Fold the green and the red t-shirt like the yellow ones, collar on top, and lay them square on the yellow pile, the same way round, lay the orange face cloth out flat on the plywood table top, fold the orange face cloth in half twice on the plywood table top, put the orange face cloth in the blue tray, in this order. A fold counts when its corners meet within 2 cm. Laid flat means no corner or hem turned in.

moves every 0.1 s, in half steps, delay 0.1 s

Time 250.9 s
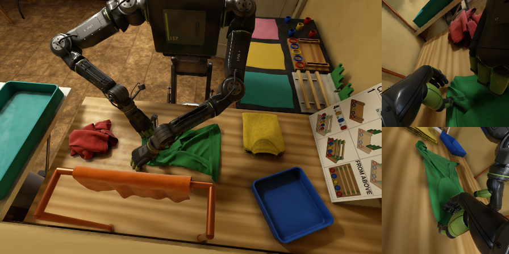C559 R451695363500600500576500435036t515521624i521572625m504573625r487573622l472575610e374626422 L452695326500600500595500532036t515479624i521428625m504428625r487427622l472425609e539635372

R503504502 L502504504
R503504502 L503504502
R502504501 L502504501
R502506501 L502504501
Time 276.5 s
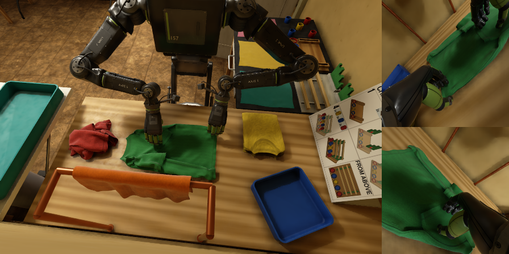C559 R465697356499600500505500400040t515520624i521574626m504574626r487575622l472577609e392639405 L527697368500600500527500596032t515476624i521430625m504430625r487429621l472427609e608628394

hold
hold
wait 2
R499498502 L498498499
R497498500
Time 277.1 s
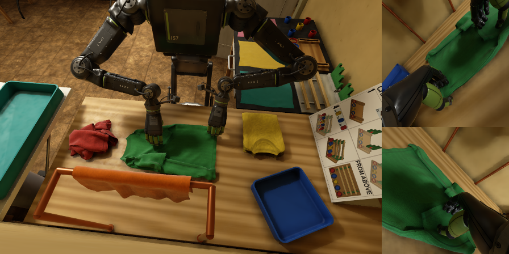C559 R465697356499600500505500400040t515520624i521574626m504574626r487575622l472577609e392639405 L527697368500600500527500596032t515476624i521430625m504430625r487429621l472427609e608628394

hold
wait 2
Rt500504500i500497500m500499500r500493500l500493500
Rt501511498i500494499m500497499
Rt501517496i500491498m500495498
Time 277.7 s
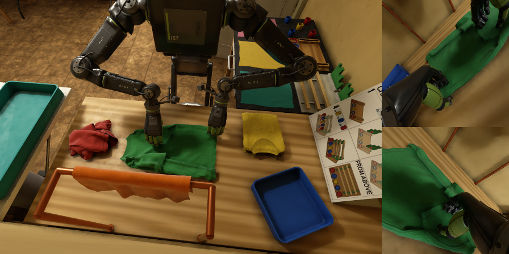C559 R465697356499600500505500400037t515521624i521573626m504573625r487571622l472573609e391639405 L527697368500600500527500596032t515476624i521430625m504430625r487429621l472427609e608628394

Rt501515496i500491498m500494498r500497500l501497500
Rt501517495i500490498m500493499r500498500l501497500
Ri500492499r500497500
Rt501515495i500490498m500494499r500496500l500497500
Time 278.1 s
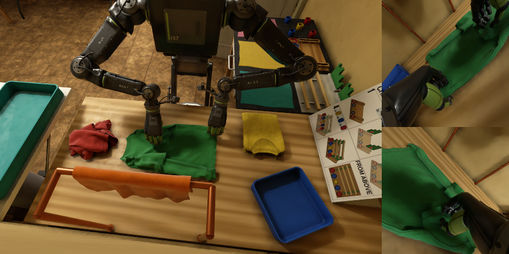C559 R465697356499600500505500400008t516541619i521561623m504566624r487567622l473568609e391639405 L527697368500600500527500596032t515476624i521430625m504430625r487429621l472427609e608628394

Ri500492498m500494499r500495500l500496500
Rt501510497i500492498m500494499r500495500l500495500
Rm500495499r500496500l500495500
Rt499486506i500505502m500504502
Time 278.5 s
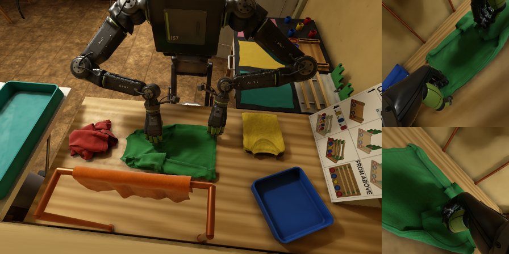C559 R465697356499600500505500400000t517549618i521557623m504559623r487561622l473563609e391639405 L527697368500600500527500596032t515476624i521430625m504430625r487429621l472427609e608628394

Rt500496503i500498500m500502502r500497500l500497500
Rt501507497i499492497m500498500
Rt502519492i499488496m500494499
Rm500494498r500498500l500498500
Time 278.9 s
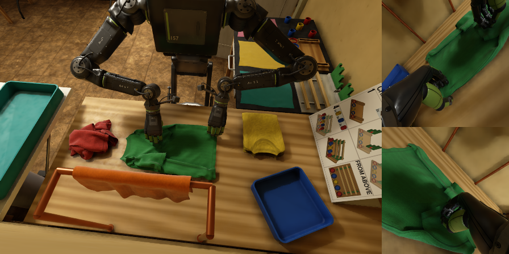C559 R465697356499600500505500400000t516546620i521556623m504559624r487558622l473560609e391639405 L527697368500600500527500596032t515476624i521430625m504430625r487429621l472427609e608628394

Rt499485505i501505502m500503502r500504500l500504500
L499500502
L499502502
L499504502
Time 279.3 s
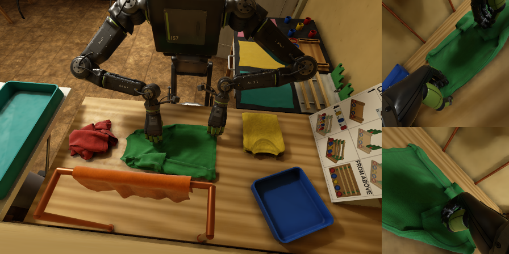C559 R465697356499600500505500400008t515536624i521560625m504560625r487561622l473563609e391639405 L527697368500600500527500596032t515476624i521430625m504430625r487429621l472427609e608629394

L500506503
L500506503
L500504500
L499506502
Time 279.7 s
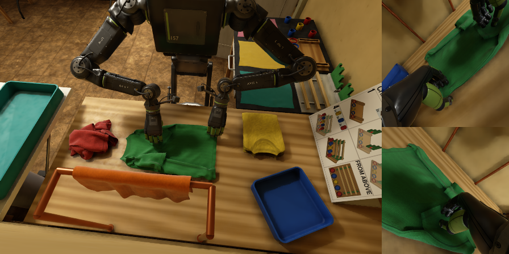C559 R465697356499600500505500400013t515533624i521561625m504560625r487562622l473564609e391639405 L527698368500600500527500596031t515476624i521430625m504430625r487429621l472427609e608629394

L500506503t500498500i500502500m500502500r500502500l500502500
Lt500495499m500500501r500506500l500506500
L500504503t501489498i500505500m500502500
Lt501485496i500507498m500503499
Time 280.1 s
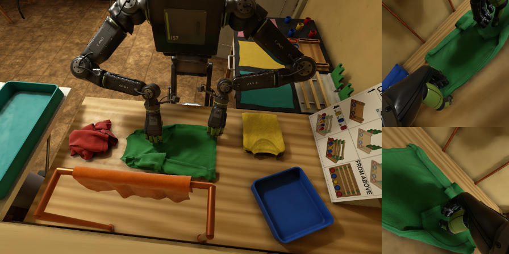C559 R465697356499600500505500400013t515533624i521561625m504560625r487562622l473564609e391639405 L527698367500600499527501596027t515474624i521432625m504431625r487433621l472431610e608629394

Lt501487496i500507498m500504499r500503500l500502500
Lt501489497i500507498m500504499r500503500l500503500
L501504506t500495499
Lt500499500i500502500r500502500
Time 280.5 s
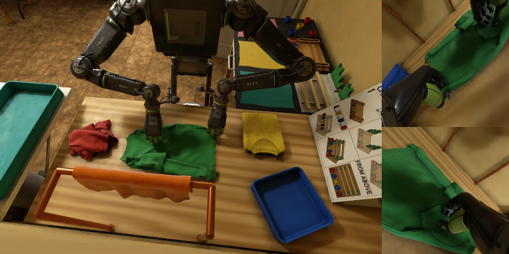C559 R465697356499600500505500400013t515533624i521561625m504560625r487562622l473564609e391639405 L527699367500600499527501596006t516458620i521439623m504436623r487437621l472435610e608630394

Lt500503502m500501501r500502500l500502500
L502504504t499506502i500499501m500500501r500502500
Ll500502500
Lt500500501i500501501m500501501r500502500l500502500
Lt500497500
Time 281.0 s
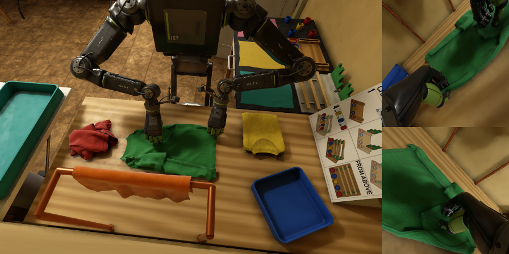C559 R465697356499600500505500400013t515533624i521561625m504560625r487562622l473564609e391639405 L527699367500600499527501596009t516463622i521440623m504437624r487439621l472437609e608629394

Lt501489497i500505499m500503500
L501506506t501485494i499509498m500505499r500502500l500502500
Lt502485494i499510497m500505499r500502500
Lt502485494i499510497m500505499r500502500l500502500
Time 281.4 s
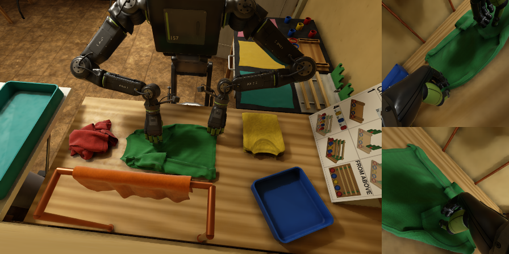C559 R465697356499600500505500400013t515533624i521561625m504560625r487562622l472564609e391639405 L527699367500600499527501596000t516457621i521442624m504441624r487442621l472439609e608630394

Lt502482492i500512496m500505499r500502500l500502500
Lt502481491i500513495m500505498r500502500l500502500
L502506504t503480490i500515495m501506498r500502500l500503500
Lr500502500
L499504504t502480490
Lt502479490m500506498r500502500l501501500
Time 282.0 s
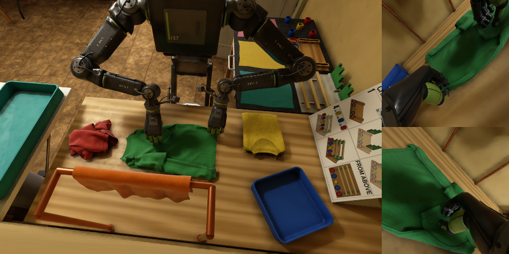C559 R465697356499600500505500400013t515533624i521561625m504560625r487562622l473564609e391639405 L527698367500600499527501596000t517456622i522442625m505444624r487446621l472444609e608629394

Li498516494l501501500
Lt502478489
Lm500506497r500501500l500502500
Lt502477489r500501500
Li499517494
hold
Rt500502500i500499500m500499500r500498500l500498500 Lm500506497r500501500
R498494499t500506500i500495500m500495500r500494500l500494500 L500500503503500500500t502477488m500507497l500501500
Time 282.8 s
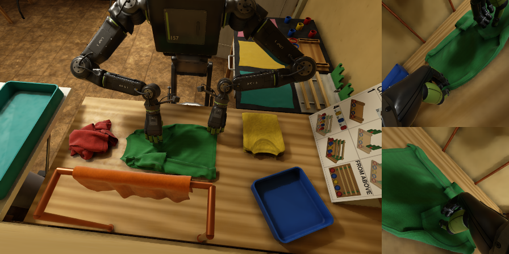C559 R465697356499600500505500400013t515533624i521561625m504560625r487561622l472563609e391639405 L527698367500600499527501596000t516456622i523443625m504445624r487448621l472446610e608629394

R498486496 L502492501504500498500i497517493r500501500
R500476493503500500500t500505500i500495500m500495500r500494500l500494500 L502478497507500497500
R500466490506500499500t500505500i500495500m500495500r500494500l500494500 L500464493510500497500r500501500
R501464488t500505500i500495500m500495500r500494500l500494500 L500464493510500497500t503477489
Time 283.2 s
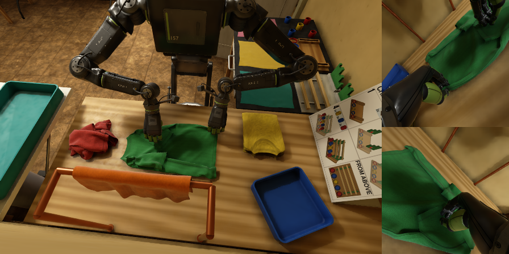C559 R465693354500600502505502400000t515539625i521555626m504554625r487554622l472556610e391637404 L527694366501600504527496596000t515455622i521443626m503446624r487449621l472447610e608626393

R499472492503500500500t500506500i500494500m500495500r500494500l500494500 L500470497507500497500
R501484496t500503499i499498499m500500499r500499500l500499500 L500482500
R498492499t501514495i499492497m500497498 L500492500t504477488i499518492m501507497l500501500
Rt502517493i499490496m500496498 L500496500r500501500
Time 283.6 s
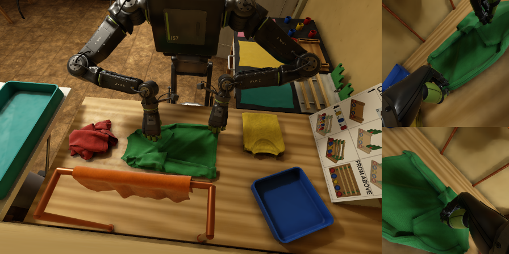C559 R465689353500600503505503400000t514543625i521552626m504551625r487550622l472552610e391635402 L527690366502600507527492596000t515455622i521442626m503445624r487449621l472447610e608624392

Rt504531484i498482492m500491496
hold
Rt504526487i497485493m501493496
Rt504520490i497486494m501494497
